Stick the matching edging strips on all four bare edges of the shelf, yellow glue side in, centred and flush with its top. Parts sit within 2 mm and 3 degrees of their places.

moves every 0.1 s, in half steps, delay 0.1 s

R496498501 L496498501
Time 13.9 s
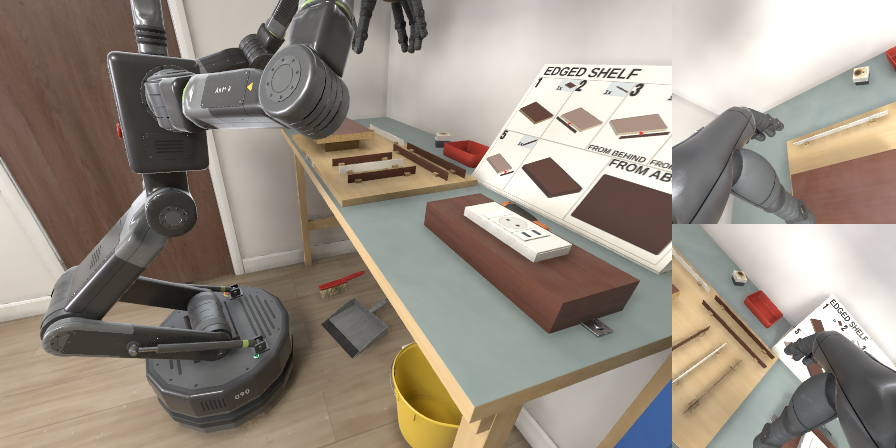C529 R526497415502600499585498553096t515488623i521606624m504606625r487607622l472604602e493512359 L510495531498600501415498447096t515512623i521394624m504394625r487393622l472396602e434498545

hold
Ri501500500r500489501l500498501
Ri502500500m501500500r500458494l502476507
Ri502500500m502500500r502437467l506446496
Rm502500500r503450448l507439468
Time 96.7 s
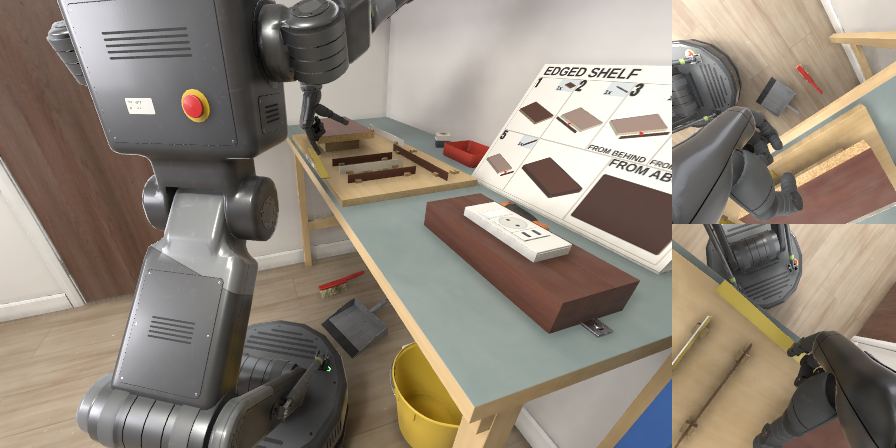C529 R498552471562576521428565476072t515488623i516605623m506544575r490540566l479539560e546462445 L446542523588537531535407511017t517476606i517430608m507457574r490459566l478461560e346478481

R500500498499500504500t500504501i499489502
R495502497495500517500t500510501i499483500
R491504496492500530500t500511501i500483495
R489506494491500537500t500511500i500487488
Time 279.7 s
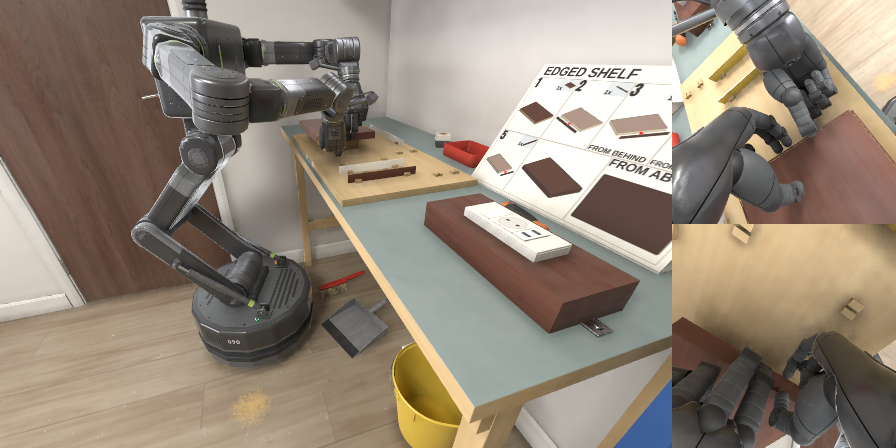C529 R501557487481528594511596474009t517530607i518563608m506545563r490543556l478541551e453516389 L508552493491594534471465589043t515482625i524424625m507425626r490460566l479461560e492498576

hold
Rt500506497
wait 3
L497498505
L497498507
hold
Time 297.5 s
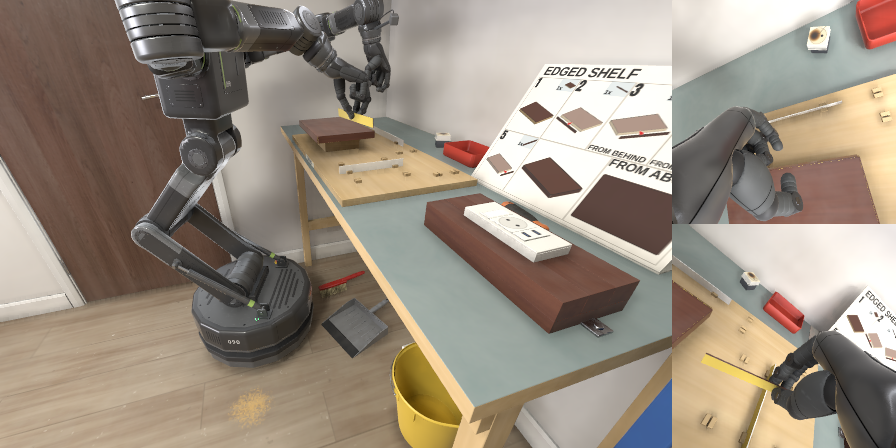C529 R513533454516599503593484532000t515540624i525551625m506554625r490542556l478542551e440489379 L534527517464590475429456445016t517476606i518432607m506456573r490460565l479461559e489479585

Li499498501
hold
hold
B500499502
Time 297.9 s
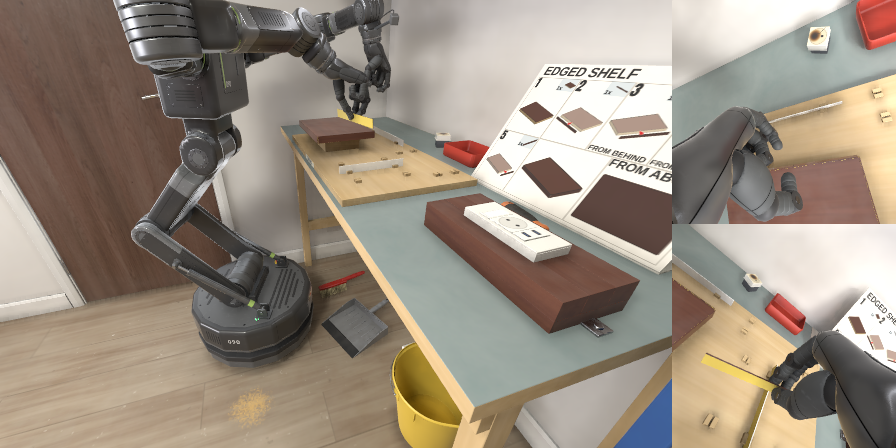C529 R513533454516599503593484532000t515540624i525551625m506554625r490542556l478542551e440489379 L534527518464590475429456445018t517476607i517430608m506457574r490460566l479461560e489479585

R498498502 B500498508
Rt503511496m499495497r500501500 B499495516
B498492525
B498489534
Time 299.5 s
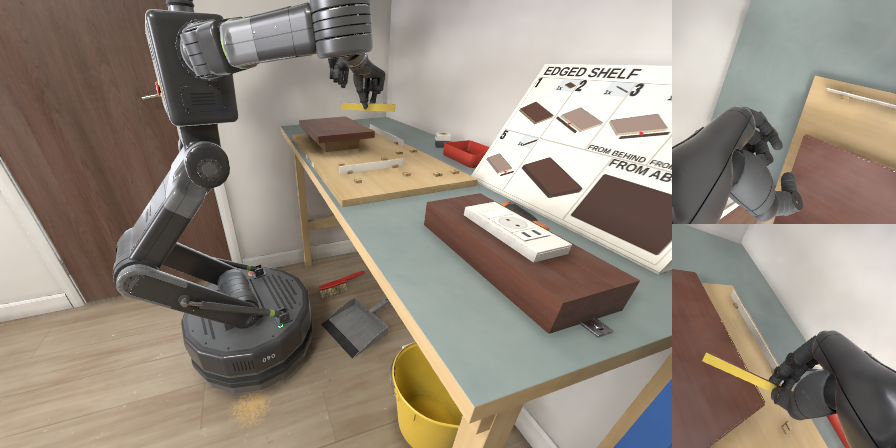C529 R525533503510599512555484582000t515540624i525551625m506553624r490543556l478542551e513489399 L503527566486590459477456413018t517476607i517430608m506457574r490460566l479461560e427479592

B497474583
B497474579
B497476575
B497477572
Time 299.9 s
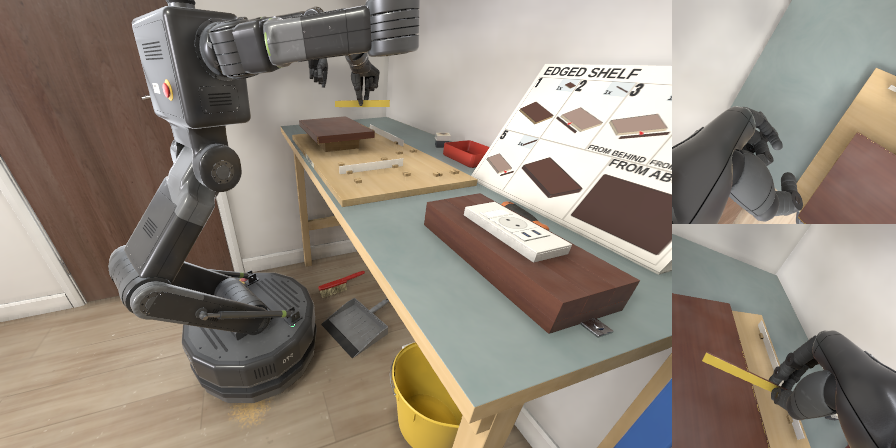C529 R522533521507599514535484592000t515540624i525551625m506553624r490543556l478542551e534489417 L486527577496590456498456410018t517476607i517430608m506457574r490460566l479461560e405479585

B498479567
Rm500496499 B498480562
B498482555
B498485547
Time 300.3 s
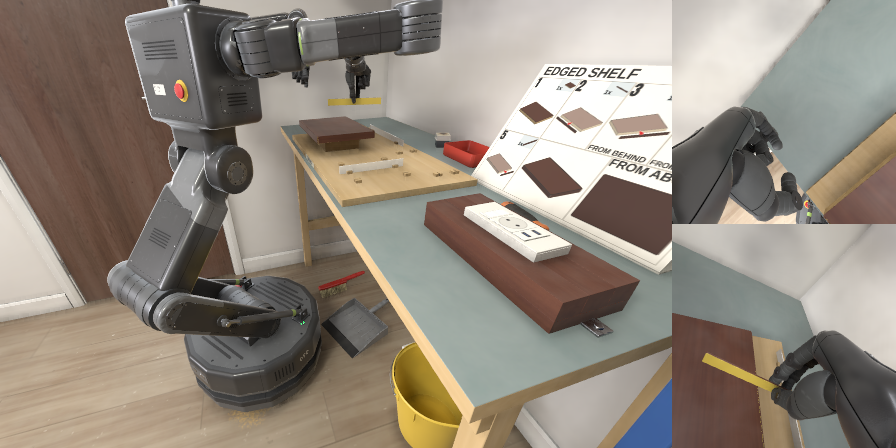C529 R516533535505599515517484597000t515540624i525551625m506554625r490543556l478542551e547489435 L470527583505590457514456411018t517476607i517430608m506457574r490460566l479461560e390479576

B498488539
B498490532
B499493522
B499496514
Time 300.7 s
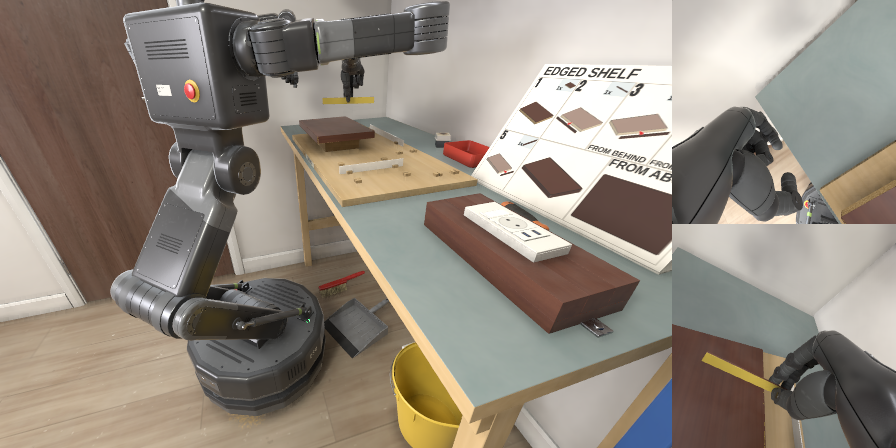C529 R512533541503599516507484598000t515540624i525551625m506554625r490543556l478542551e553489445 L462527585509590457523456413018t517476607i517430608m506457574r490460566l479461560e382479570

hold
hold
hold
hold
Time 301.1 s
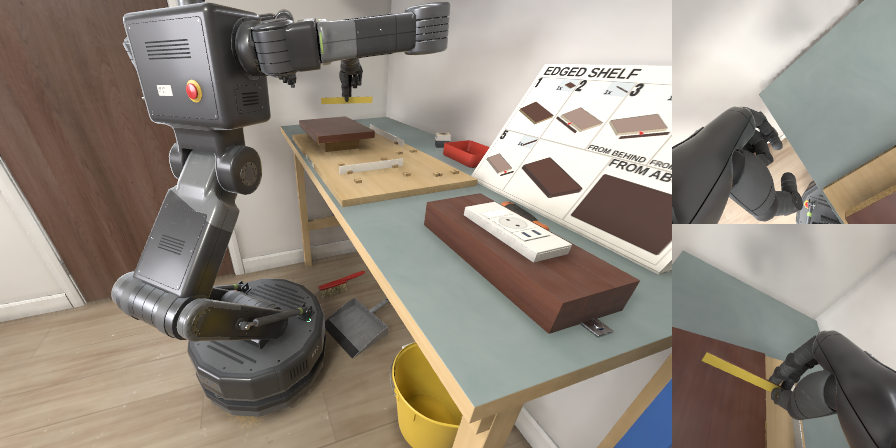C529 R511533542503599516506484599000t515540624i525551625m506554625r490543556l478542551e553489446 L460527585509590457524456413018t517476607i517430608m506457574r490460566l479461560e381479569

R495498503502498500500
R473506530506490499500
R449512561512482498500 L500498498496500499500
R429518580514476499500 L508498488471500498500
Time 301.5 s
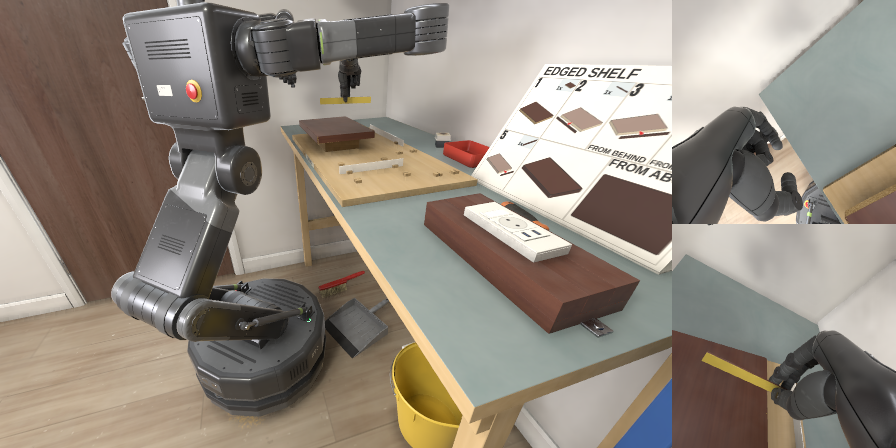C529 R507535547503598519501481598000t515540624i525551625m506554625r490543556l478542551e553490451 L461526585509590457524456413018t517476607i517430608m506457574r490460566l479461560e381479569

R424518579516476501500 L518502480442498496500
R425520573517478503500 L529520474425498491500
R430522565517482505500 L535544472423496485500
R436524556516486507500e481530559 L538566474430496480500
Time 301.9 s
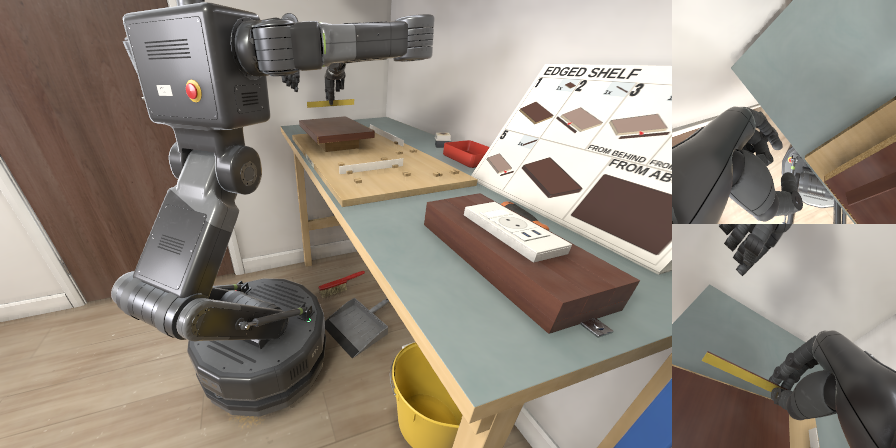C529 R495538561499596528488472595000t515540624i525551625m506554625r490543556l478542551e551493463 L465528580513568428522427436018t517476607i517430608m506457574r490460566l479461560e387484569

R444530546514488507500e481532549 L536578478436494476500
R463540528509492504500 L531584481449492478500
R478544513 L525582481459492480500
R492532502 L519566476477494486500
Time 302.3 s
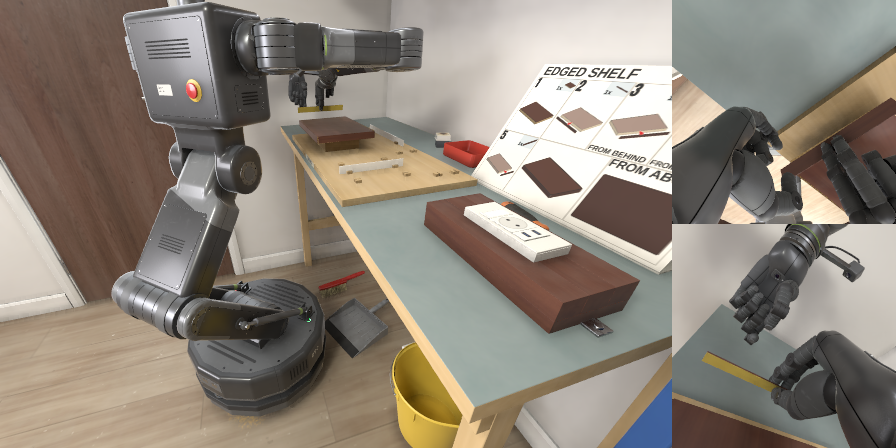C529 R485545569493594534482465592000t515540624i525551625m506554625r490543556l478542551e547499473 L473542576524531408511405471018t517476607i517430608m506457574r490460566l479461560e394501568

R496512499502500500500 L511544473489498494500
L506520480498498498500
R498498498 L500506490
hold
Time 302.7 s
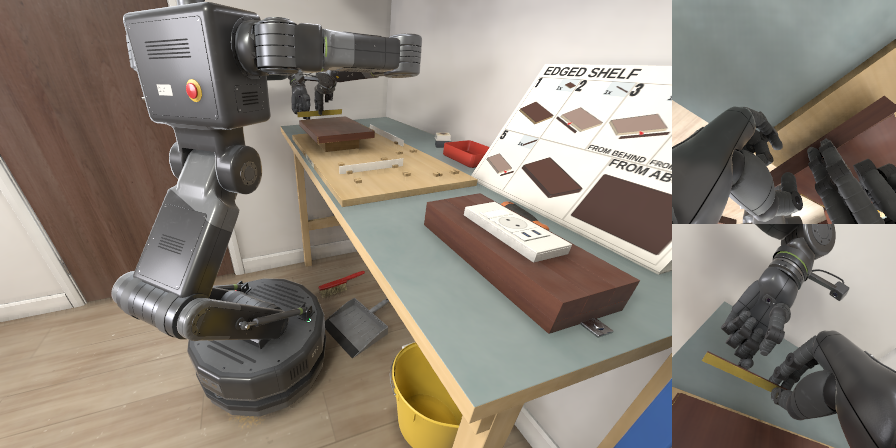C529 R485548569493593535482464592000t515540624i525551625m506554625r490543556l478542551e547502473 L475550572527523406508403479018t517476607i517430608m506457574r490460566l479461560e395510567

hold
hold
L498500490
L500504482
Ri497493497m500495497 L502506479502500502500
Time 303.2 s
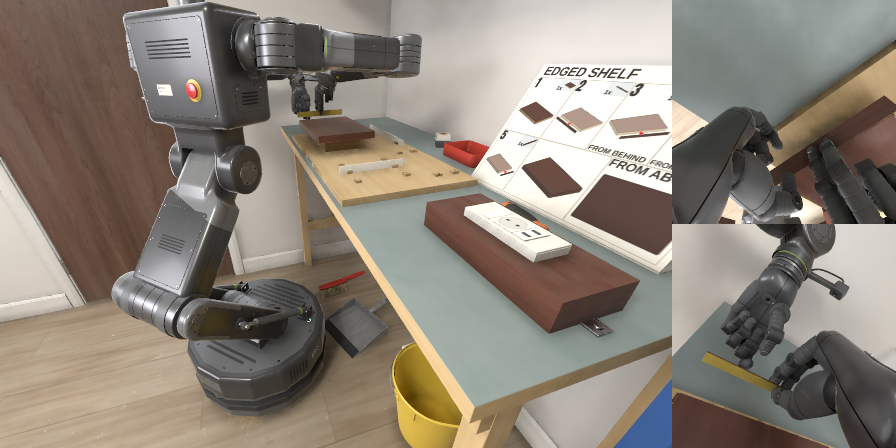C529 R485548569493593535482464592000t515540624i525551625m506554625r490543556l478542551e547502473 L476550571527523407508403478018t517476607i517430608m506457574r490460566l479461560e394510567

L502506479
L502506481502498502500
L502506481502498502500e493498504
L501502485
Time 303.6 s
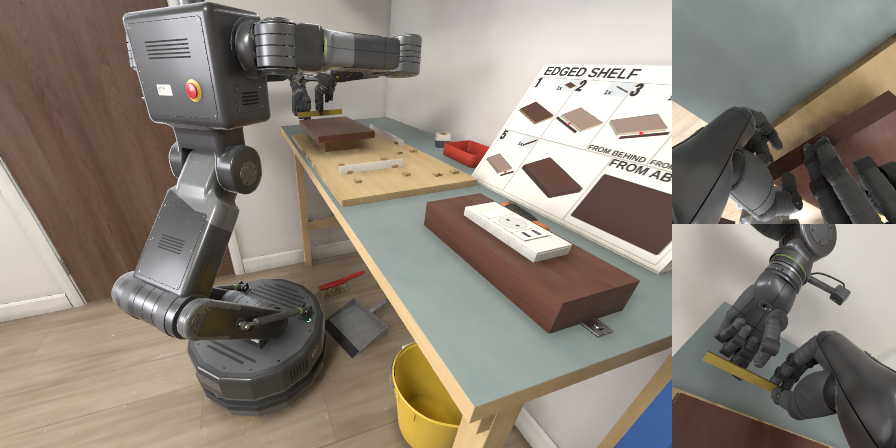C529 R485548569493593535482464592000t515540624i524551625m506553625r490543556l478542551e547502473 L476552568527524407509403477018t517476607i517430608m506457574r490460566l479461560e393511567

hold
L498498498
hold
hold
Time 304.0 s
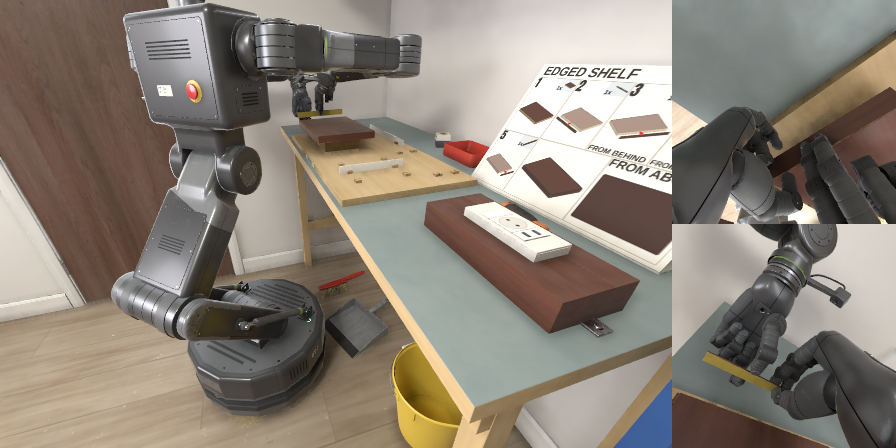C529 R485548569493593535482464592000t515540624i524551625m506553625r490543556l478542551e547503473 L477552566528525407509403477018t517476607i517430608m506457574r490460566l479461560e392511568

hold
Lt501494500i501506500
Lt500490500i501508500
Rt502512496i499494498m500496498 Lt500497499i500503499m500500499r500500499l500500499
Lt500502500i500502500m501500500
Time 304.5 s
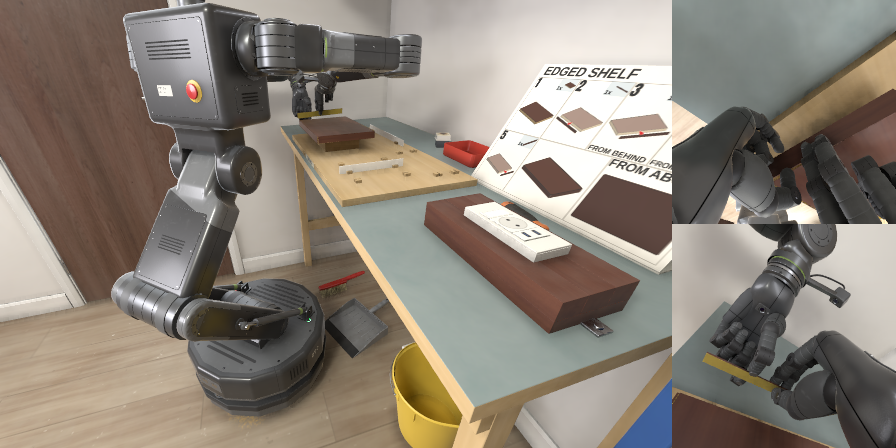C529 R485548569493593535482464592000t515540624i524551625m507553625r490543556l478542551e547503473 L477552566528525407509403477009t517470607i518436608m506457574r490460566l479461560e392511568

Lt500503499i500503499
Lt500499498i501505498m500500498r500500498l500500499
Lt500496498i501506498m500500497r500500497l500500497
Lt500495498i501505498m500500497r500500497
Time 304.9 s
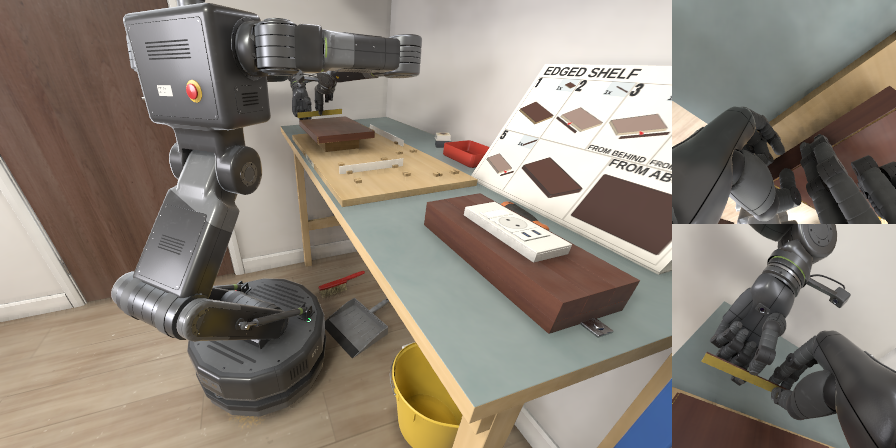C529 R485548569493593535482464592000t515540624i524551626m507554625r490543556l478542551e547503473 L477552566528525407509403477009t517472606i518438607m507457572r490460564l478461558e392511568

Lt500495499i501506498m500500497r500500497
Lt500494498i501508497m500500497r500500497l501499498
Lt501494497m500500497l501499498
Lt501493496i502509496m500500497r500500497l501499498
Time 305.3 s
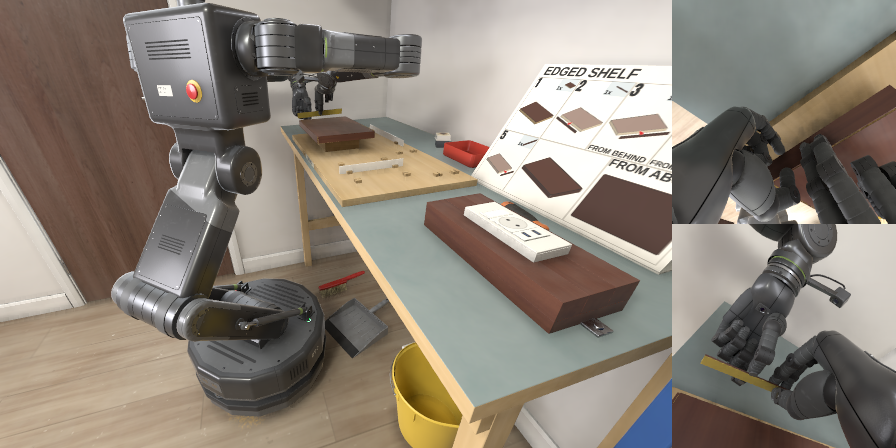C529 R485548569493593535482464592000t515540624i524551626m507554625r490543556l478542551e547503473 L477552566528525407509403477008t517471607i518438608m507457569r490460561l479460555e392511568

hold
Lm500500497r500499497l500500498
hold
Rt502509497i498495498m499497498
Rt501503499i499498499m500499499 Lm500499498r499499499l500499499
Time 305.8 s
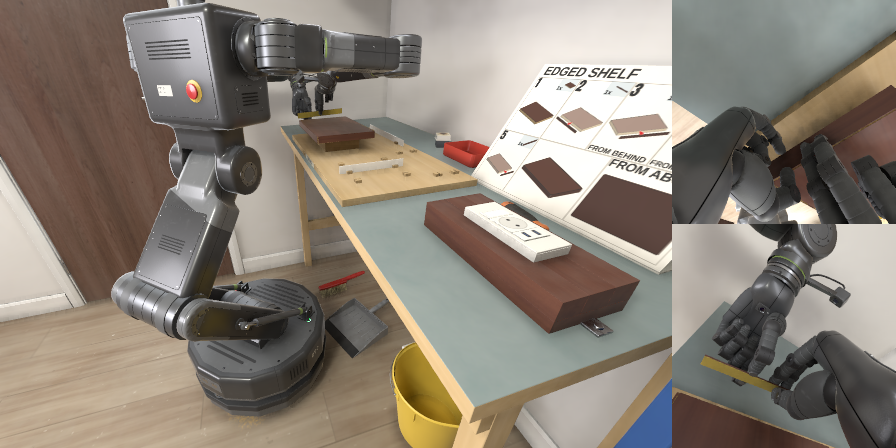C529 R485548569493593535482464592000t515540624i524551626m507554625r490543556l478542551e547503473 L477552566528525407509403477008t518470607i519438608m507456565r490459557l479460552e392511568

Rt500499500i500501500m500501500
Rt500499500i500501500
Rt500498500i500502500m500502500 Lm500499499r500498499l500499499
Rt500498500i500503500m500503500
Rt500494500i500508500m500506500r500499501l500499501
Rt501487500i500511500m500510501r500500503
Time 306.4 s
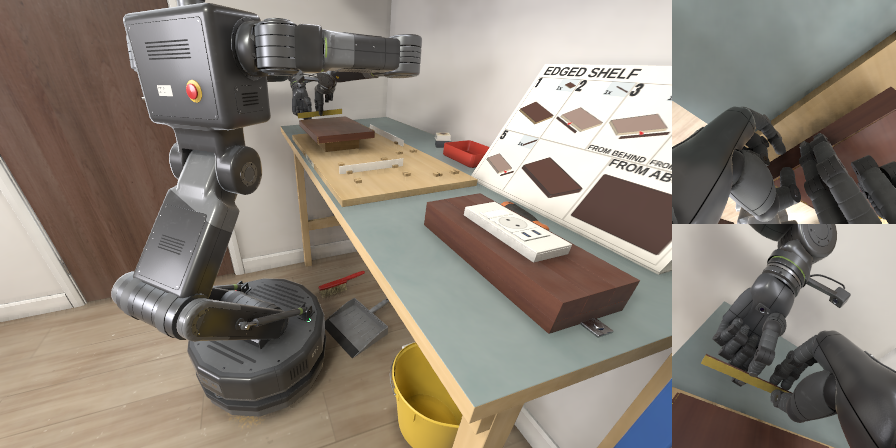C529 R485548569493593535482464592004t514536624i524554626m507557625r490543556l478542551e547503473 L477552566528525407509403477009t518470607i519438608m507455563r490457556l478458551e392511568

Rt501481499i499513500m500514500r500499504l501498505
Rt501482499i500512500r500498507l501499503
Rt501487499i500508500l501499506
Rt500498500r500499505 L498498498
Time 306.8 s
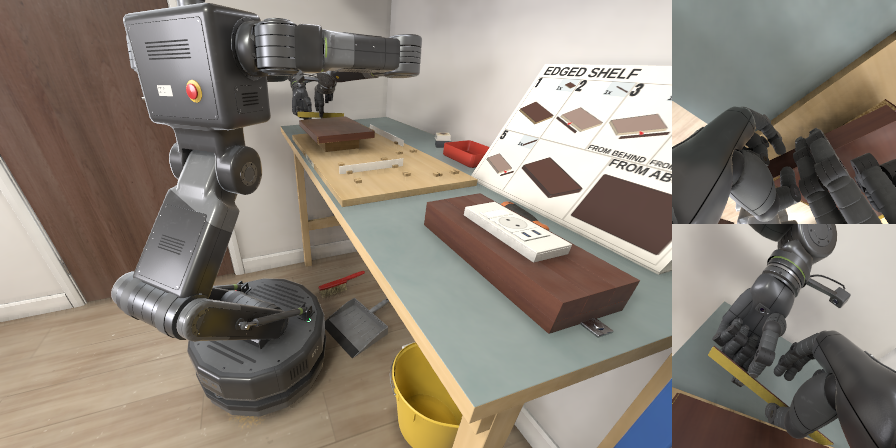C529 R485548569493593535482464592040t515516623i524570625m507572625r490540563l479540556e547503473 L477552566528525407509403477009t518470607i519438608m507455563r490457556l478458551e392511568

Rt500505501r500500502l500499504
Rt500507501r500500502
hold
hold
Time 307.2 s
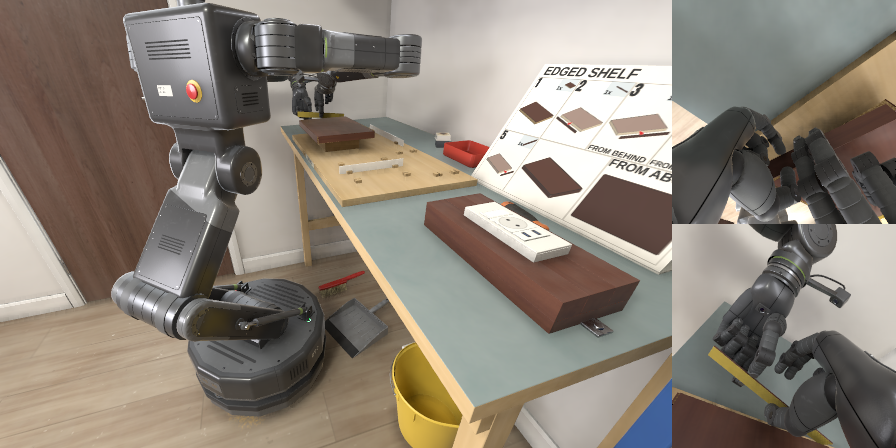C529 R485548569493593535482464592036t516521624i524571625m507572625r490540566l478539560e547503473 L477552566528525407509403477009t518470607i519438608m507455563r490457556l478458551e392511568

hold
R499486496t499497500i500504500m499503500 L499502494500494498500
R500476492496498499500m499504501 L498506492499490494500
R503472483491496498500 L498510490498486492500
R505480473485496495500m500501500 L498508490496486493500
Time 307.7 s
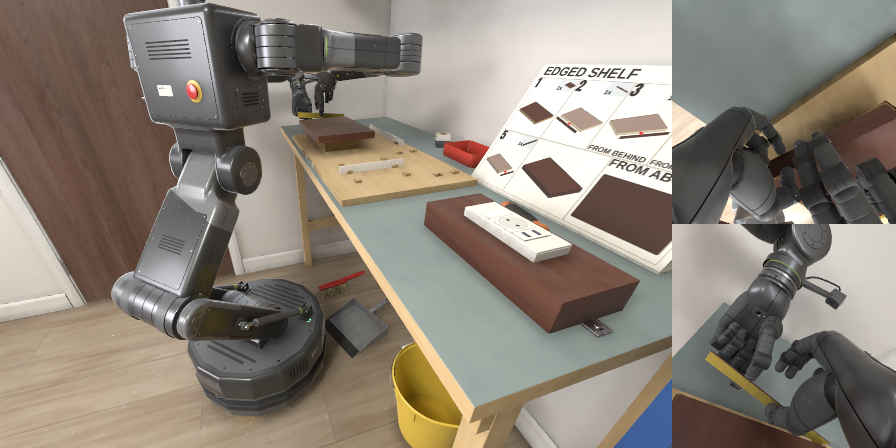C529 R485547569493594534482465592040t515519624i524574626m506574625r490540566l478539560e547501473 L477553566531524408509403477009t518470607i519438608m507455563r490457556l478458551e390512568

R509490463480494494500t500499500 L498508490497486495500
R512492457478492492500 L500510488497488495500
R513494454476490491500 L500510488499490494500
R513492452474490491500 L501508484499490494500
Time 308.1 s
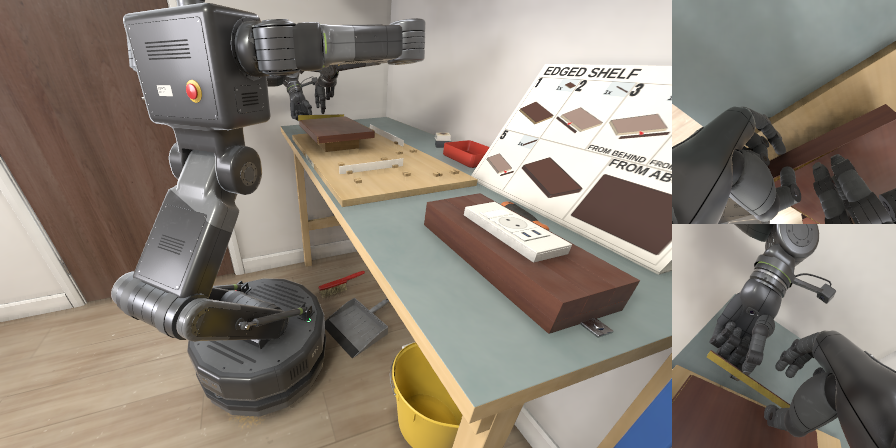C529 R487544562495597523477477594042t515518624i524575626m506575625r490540566l478539560e548494471 L477555564540521411507402480009t518470607i519438608m507455563r490457556l478458551e384515568

R513494452472490492500 L501508484499492496500
R511494455474492493500 L501508484500494498500
R506496470482494493500 L502506487
L499502494500498498500
